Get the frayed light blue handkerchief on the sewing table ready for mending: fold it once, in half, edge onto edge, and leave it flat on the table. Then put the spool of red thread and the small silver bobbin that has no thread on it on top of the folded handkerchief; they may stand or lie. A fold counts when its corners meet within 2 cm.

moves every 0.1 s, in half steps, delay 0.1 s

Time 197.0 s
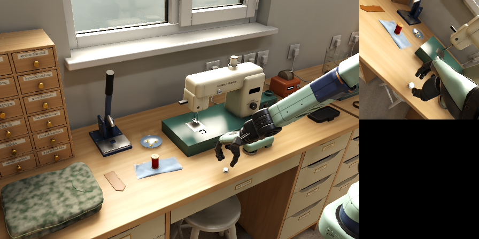C531 R548680472500600500432500573033t515523625i524571625m506571625r490540566l479539560e624556422

R502550500
R502530500
R500514500
hold
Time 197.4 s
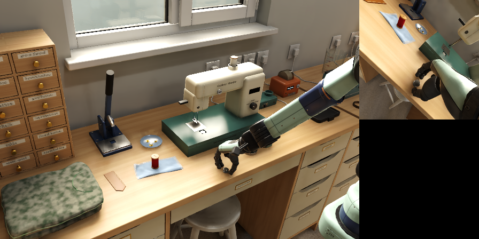C531 R548688472500600500432500573033t515523625i524571625m506571625r490540566l479539560e612560415

hold
hold
Rt500506500i500495500m500495500
hold
Rt500506500i500495500m500495500
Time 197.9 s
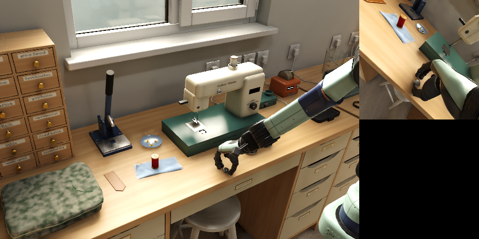C531 R548688472500600500432500573030t515524625i524569625m506569626r490540566l479539560e611561414

Rt500506500i500495500m500495500
Rt500506500i500495500m500495500
Rt500506500i500495500m500495500
Rt500507499i500495500m500494500
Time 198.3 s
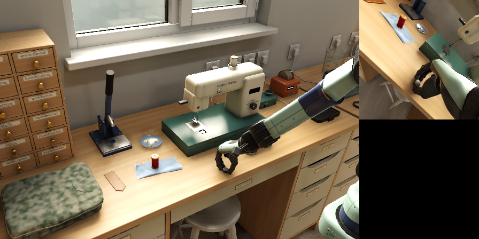C531 R548688472500600500432500573018t515529625i524562625m506563626r490540566l479539560e611560414

Rt500508499i500495500m500494500
Rt500503499i500494500m500499499
Rt500506498i500498499m500498498
Rt500510497i499497499m500496498r500500498l500500499
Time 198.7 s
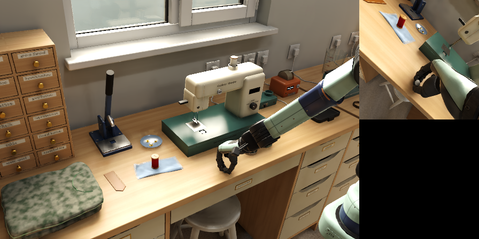C531 R548688472500600500432500573014t515531625i524558626m506560626r490540566l479539560e611560414

Rt501515496i498496498m500493498r500500497l500500497
hold
Ri499495498m499493497r500500497l501500497
Ri499494498r500500497l501501498
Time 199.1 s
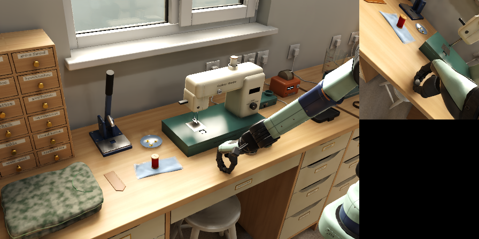C531 R548688472500600500432500573012t515532625i523559626m507560626r490540563l479539557e611560414

Rl501501498
Rr500500497l500500498
hold
R500498500r500501497l500500498
R500480500
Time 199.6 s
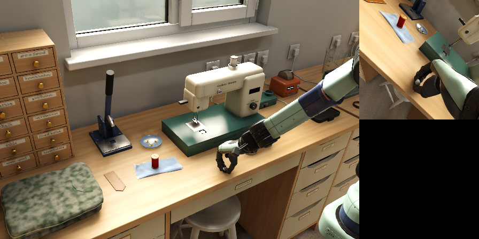C531 R548688472500600500432500573012t515532625i524559626m506560626r490540560l479540554e611560414

R498454502
R490426503r500501498l500501499
R475412506
R441426510
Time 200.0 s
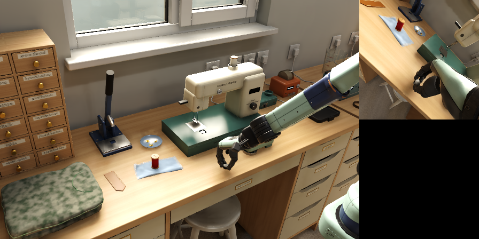C531 R548682472500600500432500573011t515533625i524559626m506560626r490541558l479540552e620557421

R408452515r499501499l500501499
R382476518
R371490521
R369500523
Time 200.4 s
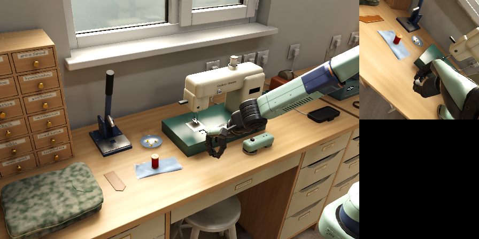C531 R535672475500600500432500573012t515533625i524559626m506560626r490542556l478542551e621557427

R369506525e410546539
R369512525e409554541
R373518524
R394538520
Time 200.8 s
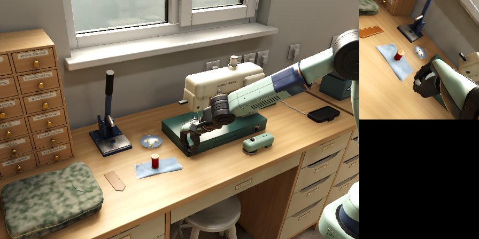C531 R512672479501600500432501573012t515533625i524559626m506560626r490542556l478542551e606564434

R420554514t500512496r500501500
R451562509
R475558506
R492548501
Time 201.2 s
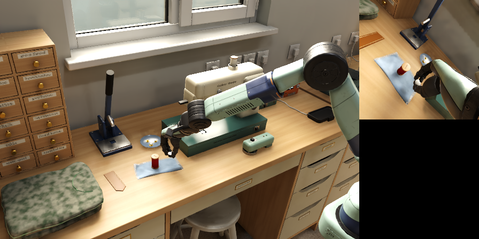C531 R497680482501600500432501573010t515534624i524558626m506560625r490543556l478542551e592574438

R496538500
R500524500
hold
hold
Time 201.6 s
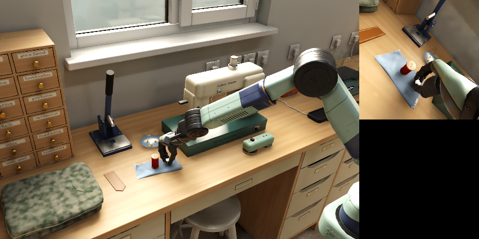C531 R496687482500600500432500573008t515535624i524558625m506559625r490543556l478542551e588578437

hold
hold
Rt500509498i499494498
hold
hold
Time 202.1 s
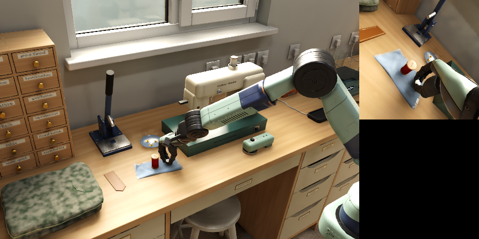C531 R496688482500600500432500573009t515535624i524558625m506559625r490543556l478542551e588578437

R500498500t500507498i499497499m500496499
R500492500t500502499i500499500m500499500
R500472500t500499500i500502500m500502500
R500450500t500497500i500504500m500504500
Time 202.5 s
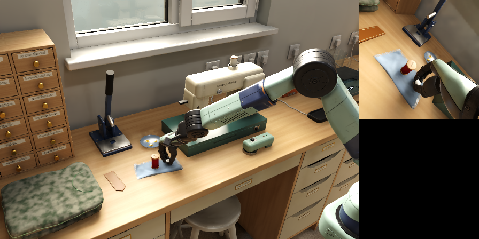C531 R496687482500600500432500573010t514534625i524558625m505559626r490543556l478542551e588578437

R501424494t501494500i500508500m500507500r500500501l500500501
R505408486t501486499i500516499m500514499r500498503l500498504
R515402465t501489500i500512500m500510500r500497504l500499503e558454488
R524410442t500493500m501506500r500498506l501498505e563452474
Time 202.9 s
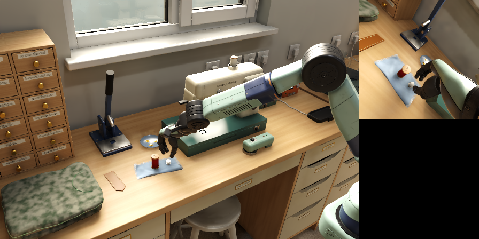C531 R496676482500600500432500573025t515527624i524566625m506567625r490542557l478541552e593573437

R534422421r500499504l501500503e564452462
R539436411l500500503
R536452421r500500502l500500502
R528466436r500500502
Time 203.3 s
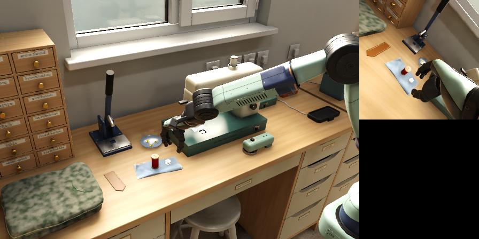C531 R501662470500600500432500573039t515520624i524574625m506573625r490540563l478540557e604565431

R516480461r500500502
Rr500500502l501500501
hold
hold
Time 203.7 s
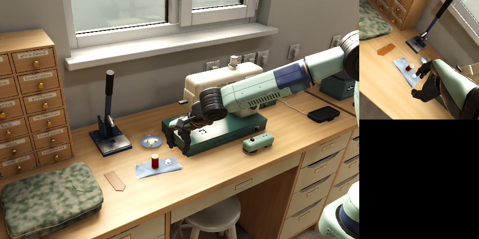C531 R504658462500600500432500573039t515520624i524574625m506573625r490540565l478539559e609562427

hold
hold
hold
hold
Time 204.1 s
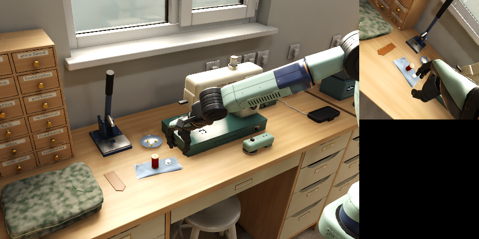C531 R505658462500600500432500573039t515520624i524574625m506573625r490540566l479540559e609562427

hold
hold
hold
hold
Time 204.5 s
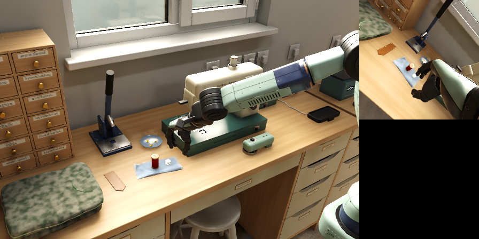C531 R504658462500600500432500573039t515520624i524574625m506573625r490540566l479540559e609562427

done
